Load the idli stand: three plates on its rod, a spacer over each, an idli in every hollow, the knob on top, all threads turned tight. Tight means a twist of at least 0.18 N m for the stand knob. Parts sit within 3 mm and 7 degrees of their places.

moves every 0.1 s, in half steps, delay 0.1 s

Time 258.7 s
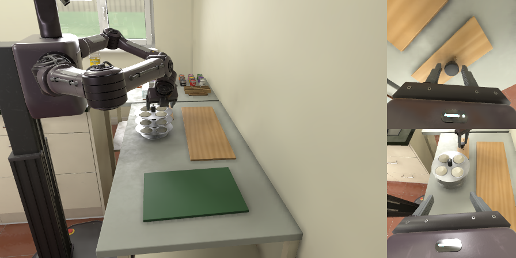C525 R463602528480571567596500528090e444547412 L455649643500600500437500422050e387547639

hold
hold
L498498500500500500482
hold
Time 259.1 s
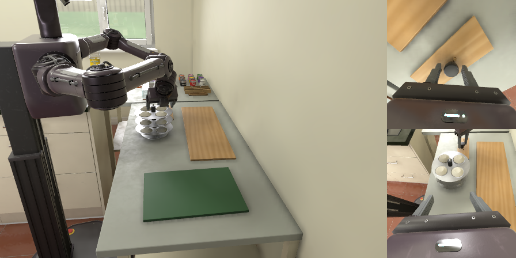C525 R463602528480571567596500528090e444547412 L455649642500600500437500422050e387547639

L498500498
hold
hold
hold
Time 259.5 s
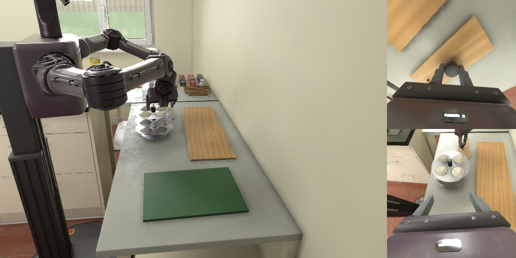C525 R463602528480571567596500528090e444547412 L455650643500600500437500422035e388548639

L498498498500500500490
L498496498
hold
hold
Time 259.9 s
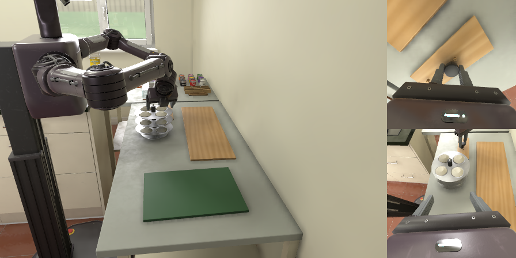C525 R463602528480571567596500528090e444547412 L455649642500600500437500422034e388548639

L498496498
L498492498
L498482498
L498466498
L497446494
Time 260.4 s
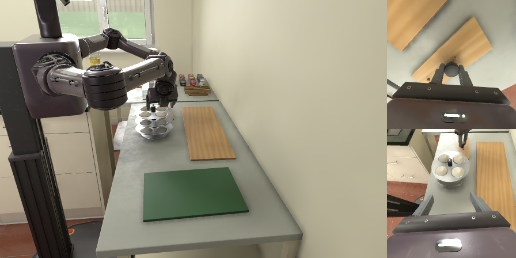C525 R463602528480571567596500528090e444547412 L455648642500600500437500422034e387547639

L496428486e494470499
L496424462e496466496
L494430430500502500500e496472496
L492436412e501474494
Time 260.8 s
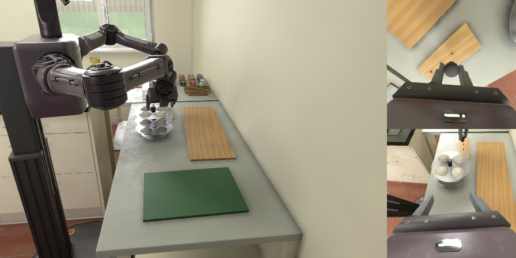C525 R463602528480571567596500528090e444547412 L455634639501600500437500422034e384541639

L491438406500504502500e509466489
L491440404e514456482
L491440406500502500500e517448476
L489440409498504500500e517450474
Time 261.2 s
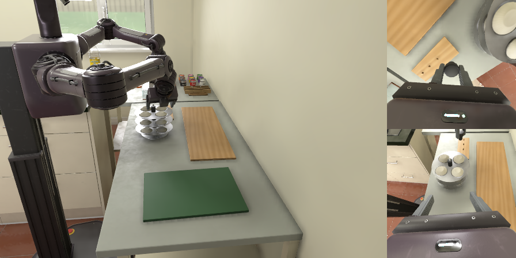C525 R463602528480571567596500528090e444547412 L453620619500600500435500424034e384533638

L489440407e519446470
L491446404498502500500e524450465
L490456400500502500500e527450459
L490472396500504500500e533460458
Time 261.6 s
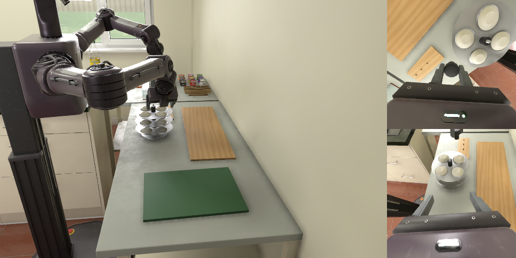C525 R463602528480571567596500528090e444547412 L452608599500600500434500425034e387522631

L490486396e542476459
L490502413498504500500
L493518440
L497522470
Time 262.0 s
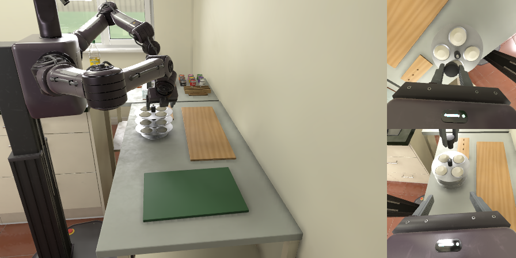C525 R463602527480571568596500528090e444547412 L450605577500600500432500427034e394516623

L497518490
L498508500
L496502502
hold
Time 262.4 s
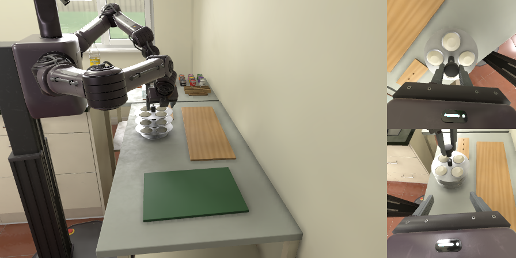C525 R463602528480571567596500528090e444547412 L450609573500600500431500427034e397517622

hold
hold
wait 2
L496500502
hold
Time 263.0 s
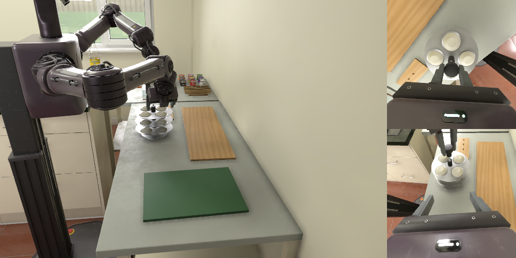C525 R463602528480571568596500528090e444547412 L450609573500600500431500427034e397517622

hold
hold
L498502500
L498506502
L498508502
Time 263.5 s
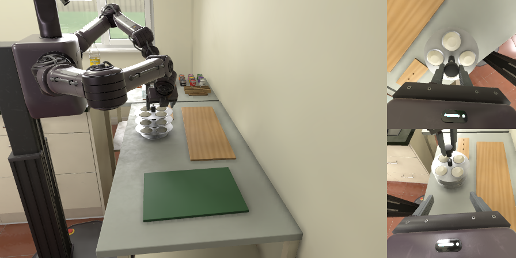C525 R463602528480571568596500528090e444547412 L450609574500600500431500427034e397518623

L498506500
L496504500
hold
hold
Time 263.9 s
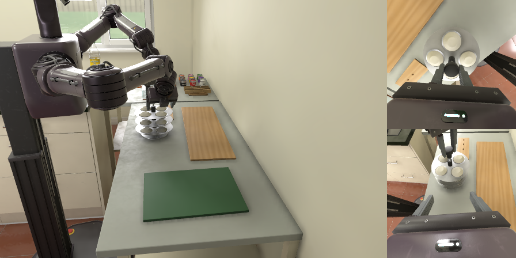C525 R463602528480571568596500528090e444547412 L450611574500600500431500427034e397518623

L498498500
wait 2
L498502498
L498504498
L498508500
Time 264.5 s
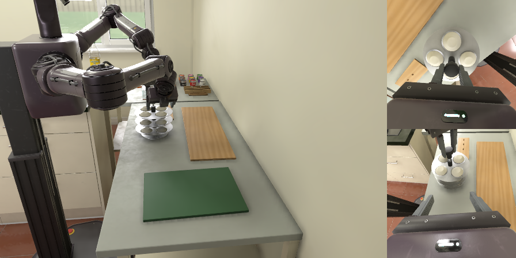C525 R463602528480571568596500528090e444547412 L450611573500600500431500427034e398518623

L496510500
L496510500
hold
hold
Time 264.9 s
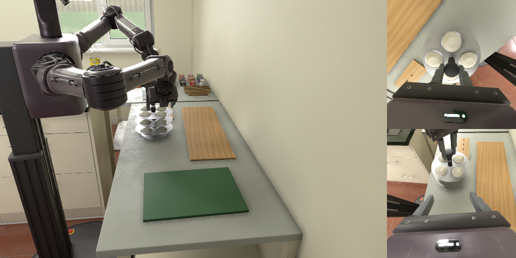C525 R463602528480571568596500528090e444547412 L450613573500600500431500427034e398519623

hold
L498500500500520500500
L498504500500558500500
L498506500500584500500
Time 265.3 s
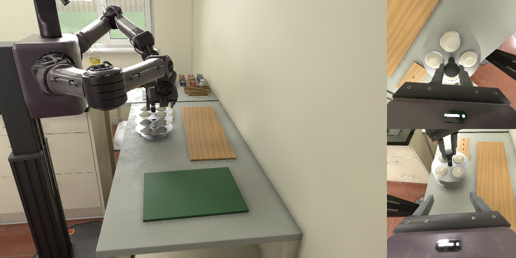C525 R463602528480571568596500528090e444547412 L450614573500600499423500436034e398519623

L498508500500590500500
L496508500500592500500
L496506500500592500500
L496506500500594500500
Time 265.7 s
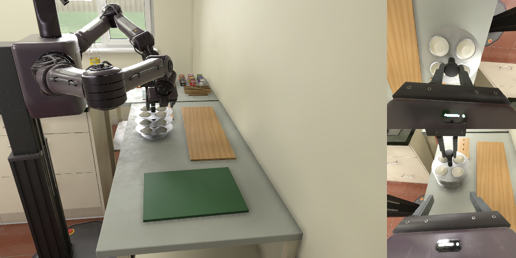C525 R463602528480571568596500528090e444547412 L450614573500600500400500499034e398518622

L496506500500594498500
L496508500500592498500
L496506500500592500500
L496506500500592500500
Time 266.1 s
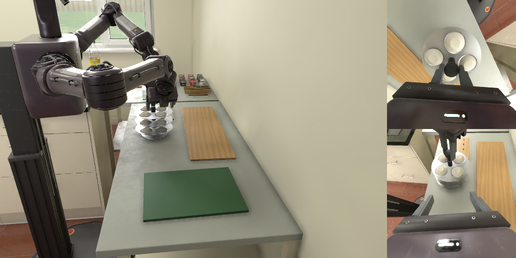C525 R463602528480571568596500528090e444547412 L450614573500600500422500563034e398516620

L496506500500592498500
L496506500500594498500
L496506500500594500500
L496506500500592500500
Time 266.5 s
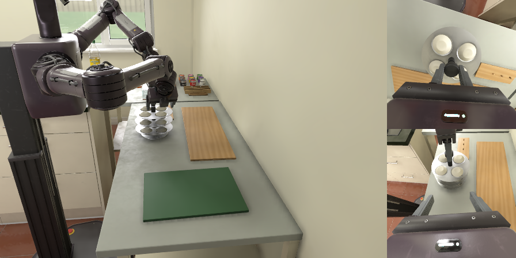C525 R463602528480571568596500528090e444547412 L450614573500600500481500598034e398513619

L496508500500592500500
L496506500500592500500
L496506500500592500500
L496506502500592500500
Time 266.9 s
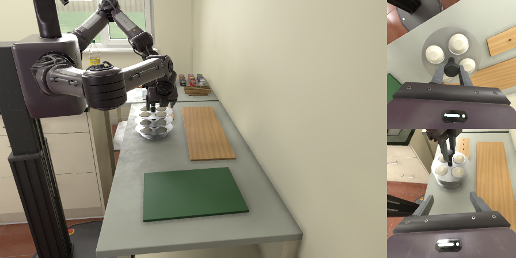C525 R463602528480571568596500528090e444547412 L450614573500600500548500588034e397510617

L496506502500592500500
L496506502500592500500
L496508502500594500500
L496508502500594500500
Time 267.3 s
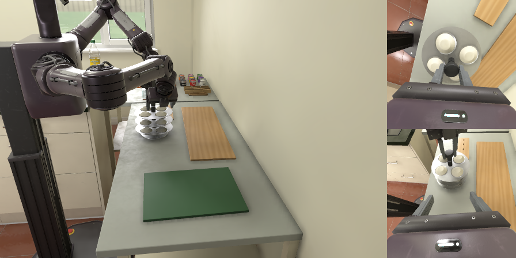C525 R463602527480571568596500528090e444547412 L450614573500600500593500536034e396507614

L496506502500592500500
L496506502500592500500
L496508502502592500500
L496508502502592500500
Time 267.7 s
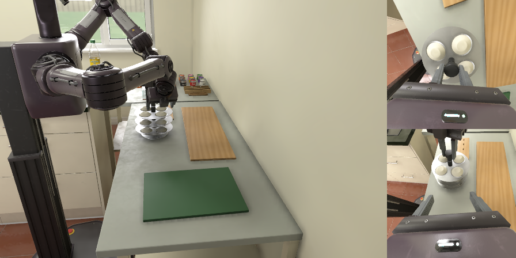C525 R463602527480571568596500528090e444547412 L450614573500600499595500468034e396504611

L496506502500588500500
L496506502500558500500
L496506502500522500500
hold
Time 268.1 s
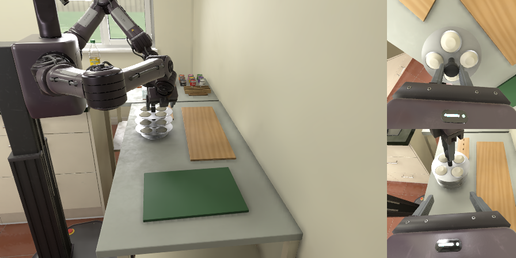C525 R463602527480571568596500528090e444547412 L450614573500600500566500425034e395501608

hold
L498502502500500500511
L498500502500498500500e505508505
L498498502500486500500e506518517
L498498502500468500500e509530529
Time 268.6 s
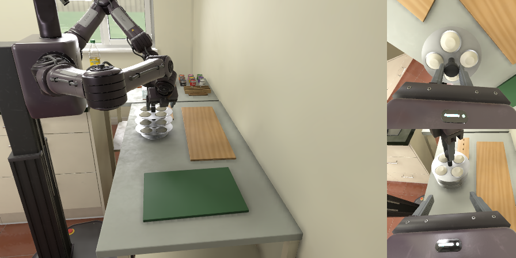C525 R463602527480571568596500528090e444547412 L450614573500600500567500426034e395502608

L498498500500438500500e513550545
L496500500500410500500
L496500502500398500500
L498498500500396500500
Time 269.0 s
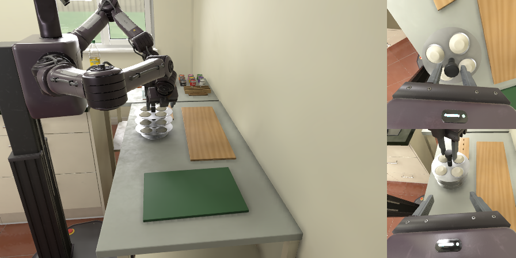C525 R463602528480571567596500528090e444547412 L450614574500600500595500470045e397510616

L498498498500394500500
L498500500500394500500
L496500500500394500500
L496500500500396500500
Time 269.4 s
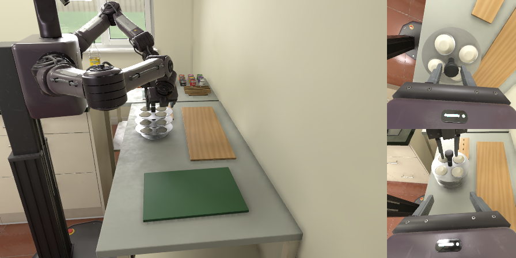C525 R463602528480571568596500528090e444547412 L450614574500600500588500547045e398515620

L498500500500396500500e507514505
L498498500500396500500
L498498500500396500500e504506502
L496500500500394500500
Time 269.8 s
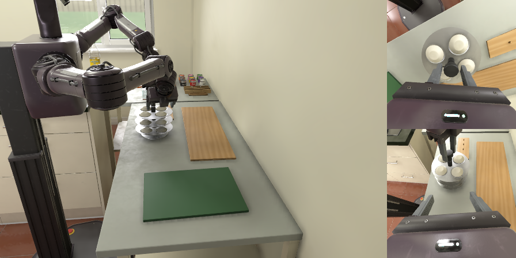C525 R463602528480571568596500528090e444547412 L450614574500600499528501596045e398519622

L496500500500394500500
L498500500500396500500e506514503
L498498500500396500500
L498498500500394500500e506502497
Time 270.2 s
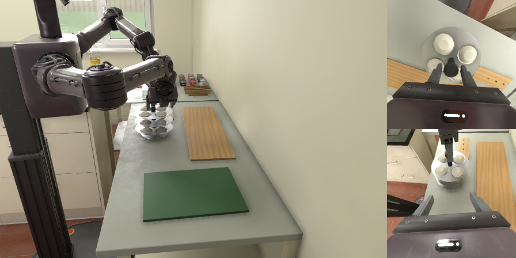C525 R463602528480571568596500528090e444547412 L450614574500600500451500587045e399521623

L498500500500394500500e503494494
L498498498500396500500
L496498500500396500500e506510499
L498500502500394500500e504496496
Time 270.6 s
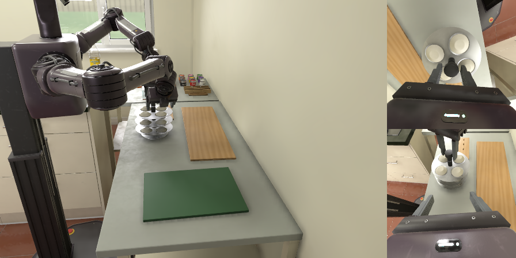C525 R463602528480571568596500528090e444547412 L450614573500600500404500526045e399522624

L498500500500394500500
L496498498500396500500e504504500
L496500500500396500500e502502500
L498498500500396500500e502494496
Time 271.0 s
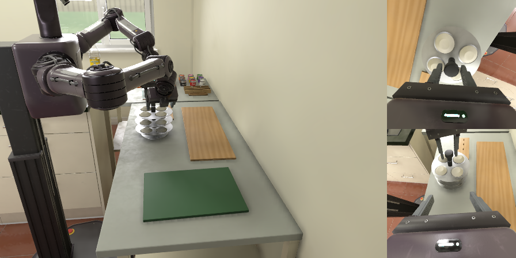C525 R463602528480571568596500528090e444547412 L450614574500600500414500450045e399522624

L498498500498394500500e501494494
L498498500498394500500
L496500500500396500500e506514503
L498500500500402500500
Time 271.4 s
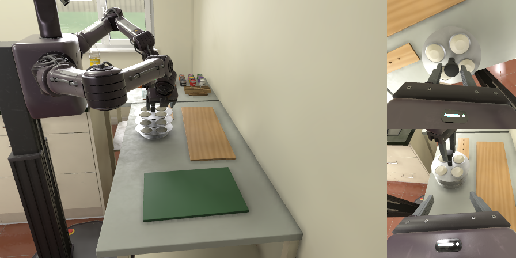C525 R463602528480571568596500528090e444547412 L450614573500600500476500403045e399522624

L498500500500440500500
L498500500500478500500
L498498500
L496498500500500500487
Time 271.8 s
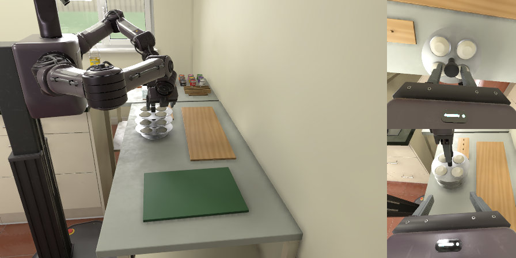C525 R463602528480571568596500528090e444547412 L450614573500600500513500401045e400524624

hold
hold
hold
hold
hold
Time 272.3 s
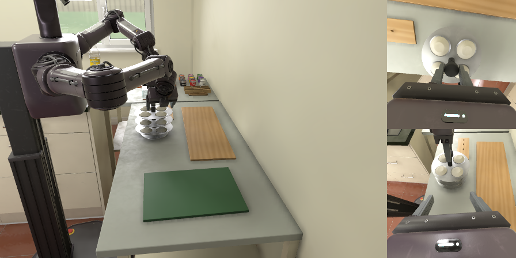C525 R463602528480571568596500528090e444547412 L450614573500600500513500401035e400524625

L498500502500502500490
L498504502500514500500
L498508502500532500500
L498508502500562500500e501490494
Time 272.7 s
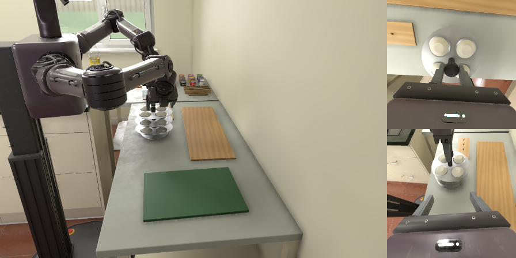C525 R463602527480571568596500528090e444547412 L450614573500600500505500400034e400524624

L498508502500592500500e501484490
L498508500500606500500e501486490
L498508500500608500500e503488490
L498508500500608500500e501486492
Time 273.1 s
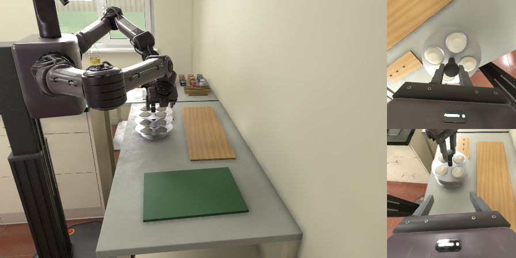C525 R463602528480571568596500528090e444547412 L450614573500600500442500419034e399521623

L498508500500608500500e501486490
L498508500500608500500e501486490
L498508500500608500500e501486490
L496508500500608500500e501484488
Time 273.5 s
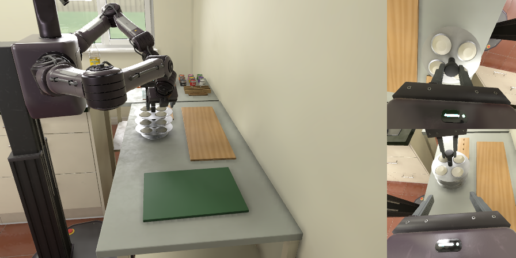C525 R463602528480571568596500528090e444547412 L450614574500600500401500485034e398517621

L496508500500608500500e501484488
L496508500500608500500e500484486
L496508500500610500500e504500498
L496508500500610500500e506506499
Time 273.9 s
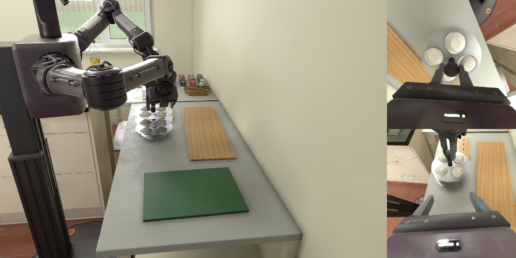C525 R463602528480571568596500528090e444547412 L450614573500600500421500561034e398513618

L496508500500608500500e504500498
L496508500500608500500e506506501
L496506500500608500500
L496506500500608500500e504508504
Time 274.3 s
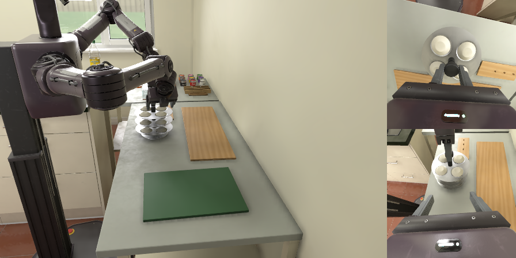C525 R463602527480571568596500528090e444547412 L450614573500600500490500599034e398513618

L496506500500608500500
L496506502500608500500
L496506502500608500500e504506502
L496506502500608500500
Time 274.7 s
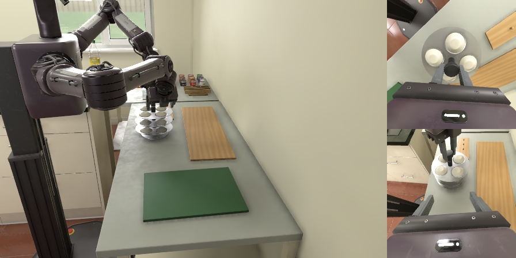C525 R463602527480571568596500528090e444547412 L450614573500600500565500576034e398512618

L496506502500608500500e506506501
L496506502500608500500
L496506502500608500500
L496506502500608500500e504508502
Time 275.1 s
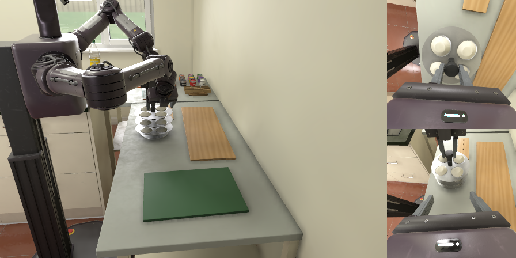C525 R463602527480571568596500528090e444547412 L450614573500600500600500506034e398513618

L496506502500608500500
L496506502500608500500
L498506502500600500500
L498506502500564500500
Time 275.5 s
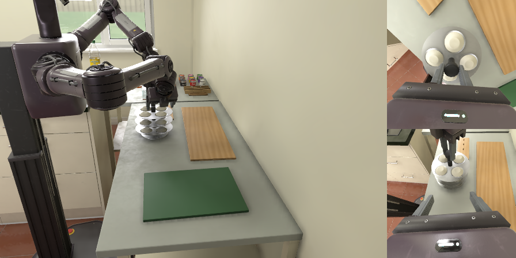C525 R463602528480571568596500528090e444547412 L450614573500600500574500433034e397512618

hold
hold
hold
L498502502500500500511
L498500502
